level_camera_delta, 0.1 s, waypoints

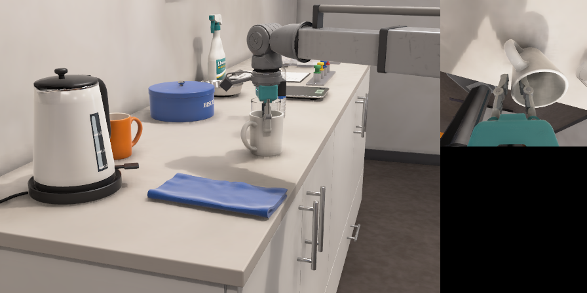R 101 321 1219, 0 100 0, -9 0 100, 17. Camera 396, 0 29 96, 100 1 0

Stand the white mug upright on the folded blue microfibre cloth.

R500500500500500500483
